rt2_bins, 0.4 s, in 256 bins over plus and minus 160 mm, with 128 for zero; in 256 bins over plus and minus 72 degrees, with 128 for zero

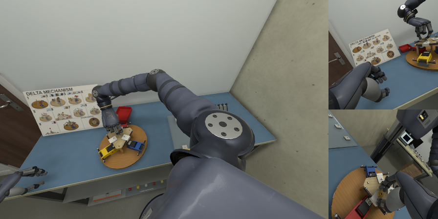R 517 -217 129, 0 0 -100, -88 47 0, 22, tips 15 29 124, 24 65 126, 6 65 126, -10 41 66, -21 39 60. L 612 143 101, -1 -47 -88, -68 65 -34, 20, tips 15 -30 124, 21 -64 126, 4 -64 125, -12 -65 122, -27 -67 110. Base. Head -55 46. Camera 96 -67 661, 40 -57 -72, -82 -57 0

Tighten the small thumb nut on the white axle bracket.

0 128 127 127 127 129 126 255 128 131 128 128 122 127 128 120 128 128 128 128 128 128 128 128 128 128 128 128 128 203 128 128 128 128 128 128 128 128 128 128 128 128 128 128 128 128 128 128 128 128
